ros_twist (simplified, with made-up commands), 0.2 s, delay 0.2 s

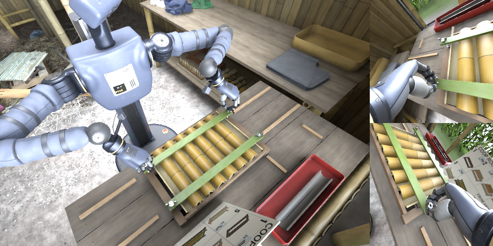R 450 -93 875, 0 0 -100, 77 63 0, 9, tips 15 35 124, 24 58 125, 6 59 125, -10 43 56, -22 42 51. L 414 359 877, 0 0 -100, -77 -63 0, 8, tips 15 -36 124, 25 -61 126, 6 -57 124, -10 -43 56, -21 -42 51. Base. Camera 840 -104 1552, -55 29 -79, 54 84 -7

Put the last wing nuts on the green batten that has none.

right_twist: {linear: {x: -0.004, y: -0.002, z: -0.028}, angular: {x: 0.00, y: 0.00, z: 0.00}}
right_gripper: {position: 0.000}
right_thumb: {thumb_x: 0.000, thumb_y: 0.000, thumb_z: 0.000}
right_index: {index_x: 0.000, index_y: 0.000, index_z: 0.000}
right_middle: {middle_x: 0.000, middle_y: 0.000, middle_z: 0.000}
right_ring: {ring_x: 0.000, ring_y: 0.000, ring_z: 0.000}
right_little: {little_x: 0.000, little_y: 0.000, little_z: 0.000}
left_twist: {linear: {x: -0.002, y: -0.001, z: -0.029}, angular: {x: 0.00, y: 0.00, z: 0.00}}
left_gripper: {position: 0.000}
left_thumb: {thumb_x: 0.000, thumb_y: 0.000, thumb_z: 0.000}
left_index: {index_x: 0.000, index_y: 0.000, index_z: 0.000}
left_middle: {middle_x: 0.000, middle_y: 0.000, middle_z: 0.000}
left_ring: {ring_x: 0.000, ring_y: 0.000, ring_z: 0.000}
left_little: {little_x: 0.000, little_y: 0.000, little_z: 0.000}
cmd_vel: {linear: {x: 0.000, y: 0.000}, angular: {z: 0.00}}
